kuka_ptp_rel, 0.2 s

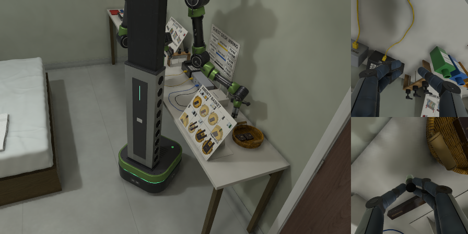R joints 95 6 69 37 -92 64, 112 -599 69, 0 0 -100, -96 -29 0, 11, tips 0 -14 145, 12 15 146, -12 13 146. L joints -31 -18 108 -44 -85 -57, 409 128 173, 41 -11 -91, 18 98 -4, 34, tips 0 26 145, 12 -25 146, -12 -25 147. Torso joints 843. Base. Camera -1458 -892 1208, 71 34 -62, 48 -87 8

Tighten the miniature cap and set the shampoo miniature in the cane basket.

R: PTP_REL {A1 0.01, A2 0.02, A3 0.05, A4 -0.01, A5 -0.07, A6 0.04}
R: GRIP(0.0)
L: GRIP(34.5)
